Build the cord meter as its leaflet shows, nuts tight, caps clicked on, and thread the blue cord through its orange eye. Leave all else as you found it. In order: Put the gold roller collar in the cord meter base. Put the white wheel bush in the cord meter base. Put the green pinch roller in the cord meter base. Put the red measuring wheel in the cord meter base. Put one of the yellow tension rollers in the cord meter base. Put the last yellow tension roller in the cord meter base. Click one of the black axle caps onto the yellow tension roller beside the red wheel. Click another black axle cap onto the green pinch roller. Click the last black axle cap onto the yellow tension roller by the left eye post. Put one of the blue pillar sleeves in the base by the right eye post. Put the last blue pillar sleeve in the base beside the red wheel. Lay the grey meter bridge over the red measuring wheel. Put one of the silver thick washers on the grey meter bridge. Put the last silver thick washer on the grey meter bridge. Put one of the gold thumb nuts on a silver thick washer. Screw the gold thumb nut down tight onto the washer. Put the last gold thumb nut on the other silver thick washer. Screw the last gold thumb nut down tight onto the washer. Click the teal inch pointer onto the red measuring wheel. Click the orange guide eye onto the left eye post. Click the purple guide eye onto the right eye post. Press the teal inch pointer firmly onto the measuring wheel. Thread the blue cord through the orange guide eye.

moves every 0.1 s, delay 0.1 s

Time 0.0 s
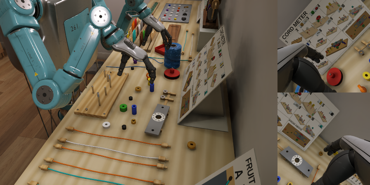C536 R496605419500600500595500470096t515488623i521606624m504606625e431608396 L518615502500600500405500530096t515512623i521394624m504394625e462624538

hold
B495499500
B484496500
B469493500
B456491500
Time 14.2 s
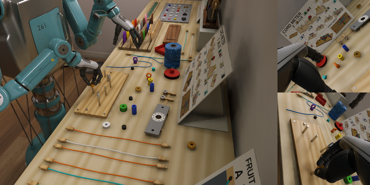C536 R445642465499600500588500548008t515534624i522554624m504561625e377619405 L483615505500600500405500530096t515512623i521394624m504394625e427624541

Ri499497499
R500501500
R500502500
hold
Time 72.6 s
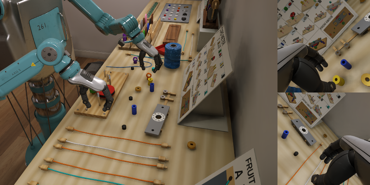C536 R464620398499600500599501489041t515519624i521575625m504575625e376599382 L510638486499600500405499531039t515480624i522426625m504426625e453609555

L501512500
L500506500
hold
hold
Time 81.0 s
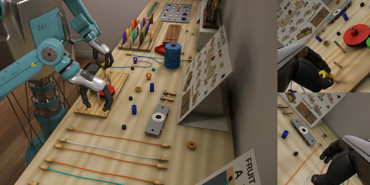C536 R464620397499600500599501489041t515519624i521575625m504575625e376599382 L455640496500600500405500531014t515470624i522445625m504438625e430623570

L500502500
L500502500
L501502500
L501502500
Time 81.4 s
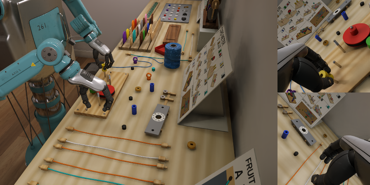C536 R464620397499600500599501489041t515519624i521575625m504575625e376599382 L455641496500600500405500531014t515470624i522445625m504438625e429623570

L500502500
L500502500
L500502500
L500502500
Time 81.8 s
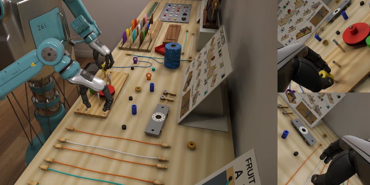C536 R464620397499600500599500489041t515519624i521575625m504575625e376599382 L455641496500600500405500531013t515470624i522445625m504438625e429623570

L500502500
L500503500t502489498i499505499m500506498
L500505500
L500506500
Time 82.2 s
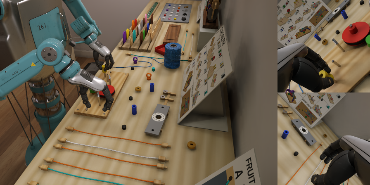C536 R464620397499600500599500489041t515519624i521575625m504575625e376599382 L455642496500600500405500531014t515470624i521445625m504438625e429623571

L500506500e501499504
L500506500t500493498i500504499m500503499
L500505500i500505498
L500505500
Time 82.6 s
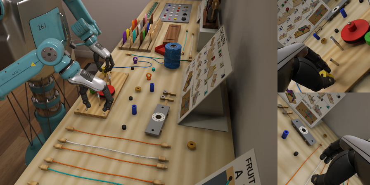C536 R464620397499600500599501489041t515519624i521575625m504575625e376599382 L455645496500600500405500531014t516470625i521444626m504438625e429623572

L500506500i499504498
L500506500
L500506500
L500506500
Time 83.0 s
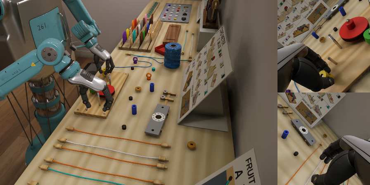C536 R464620398499600500599501489041t515519624i521575625m504575625e376599382 L455647496500600500405500531014t516470625i521444625m504438625e428623573

L500506501
hold
L500502500
Lt499493498
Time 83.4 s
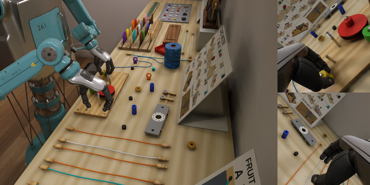C536 R464620397499600500599501489041t515519624i521575625m504575625e376599382 L455650496500600500405500531014t516470624i521444625m504438625e427623574

L500502500
hold
L500501500
L500501500
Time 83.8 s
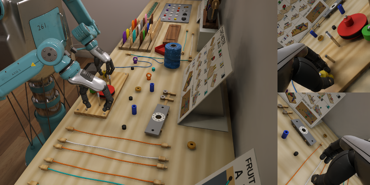C536 R464620397499600500599500489041t515519624i521575625m504575625e376599382 L455650496500600500405500531014t516470624i521444625m503438625e427624574

L500502500
hold
L500502500t499492498m501504498
Lt499491497i500505498
L500500500t499489497i500506498
hold
Lm500505498
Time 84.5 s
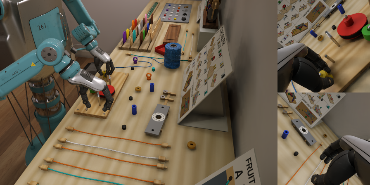C536 R464620397499600500599501489041t515519624i521575625m504575625e376599382 L455651496500600500405500531013t515470624i521445625m504438624e427624574

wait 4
Lt500495499i500502499m500502499
Lt500501500i500499500m500499500
hold
Lt500501500i500498500m500498500
Lt500502500i500498500m500498500
Lt500503500i500497500m500497500
Lt500504500i500491500m500497500
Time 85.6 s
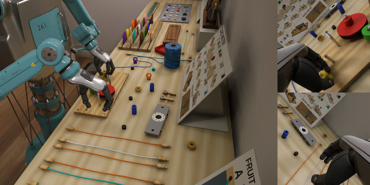C536 R464620397499600500599501489041t515519624i521575625m504575625e376599382 L455650496500600500405500531018t515472624i522443625m504436625e427624574

Lt500502500i500491500
Lt501500500
Lt500499500
Lt500502500i500496500m500496500
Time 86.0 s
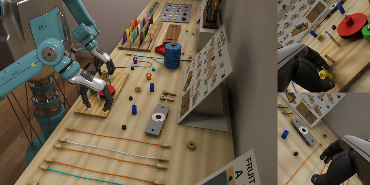C536 R464620397499600500599501489041t515519624i521575625m504575625e376599382 L455651496500600500405500531027t515475624i522434625m504433625e427624574

hold
L500499500
hold
hold
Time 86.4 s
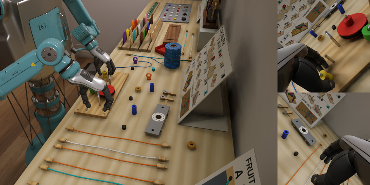C536 R464620397499600500599501489041t515519624i521575625m504575625e376599382 L455650496500600500405500531032t515477624i522430625m504429625e427624574

hold
hold
R505501497500501500500t500501500 L500494500
R510502494i500501500 L500487500
R516503490500502500500i500499500m500499500 L500480500
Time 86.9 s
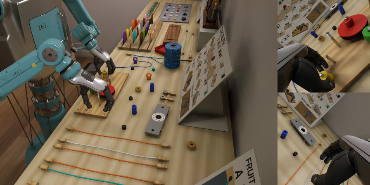C536 R465620397499600500599501489041t515519624i521575625m504575625e376599382 L455649496500600500405500531032t515477624i522430625m504429625e427624574

R521504487500503500500 L501475501
R524505485500504500500t500504500i500498500 L503472502500501500500
R526506484500505500500t500501500m500499500 L508473505500502500500
R528505483500505499500t500503500i500499500m500499500 L515478511500504500500
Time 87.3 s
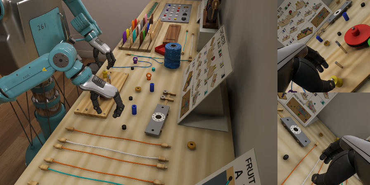C536 R473622392499600500599501485038t515521624i521574625m504574625e383599384 L455639497500600500405500531033t515477624i522430625m504429625e430623570

R528505483499504499500t500499500i500501500 L521482516500506500500
R528505483499504500500i500500501 L524484517500507500500
R527506483500504500500 L526486518500508500500e517484523
R527506482500505499500i500499500 L527486518500508500500e515482525
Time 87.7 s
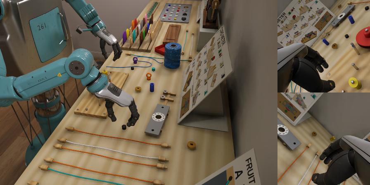C536 R487625384499600500597501478037t515521624i521574626m504573625e394598388 L465630503500600500408500540033t515477624i522430625m504429625e436619575

R527505483499505499500 L527486519500507500500e512482524
R525504485499504499500 L526486519500507500500
R521504487499503500500 L525486518500507500500
R516503491 L523487516500506500500
